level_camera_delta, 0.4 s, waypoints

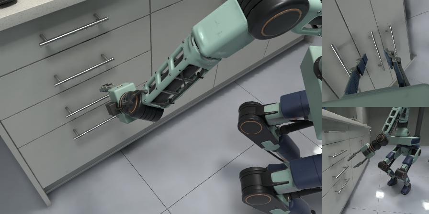R -158 719 650, -45 63 64, 34 78 -53, 58. Camera 1302, 0 76 65, 100 0 0

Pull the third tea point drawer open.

R471514491507495502500
